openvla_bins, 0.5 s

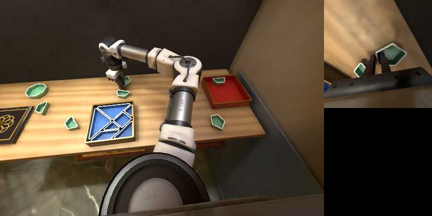R -224 -128 746, 0 59 81, 38 -75 55, 15. Base. Head -6 54. Camera 548, 0 -59 -81

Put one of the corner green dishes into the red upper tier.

128 126 125 128 128 128 1 128 128 128 128 128
